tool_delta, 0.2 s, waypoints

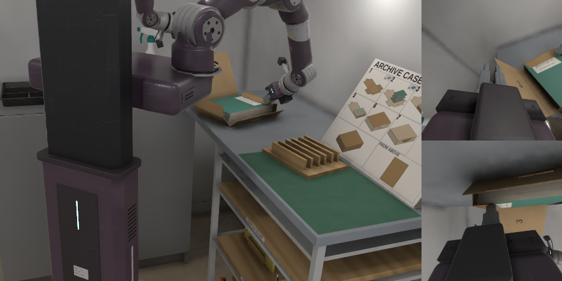R 227 490 1611, -37 61 70, -85 9 -52, 0. L -21 300 1766, 81 31 49, 26 56 -79, 13. Base. Camera 552, 2 38 93, 100 -5 0

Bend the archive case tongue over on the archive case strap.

R503499502500501500501 L502501501500500405500 B500500500
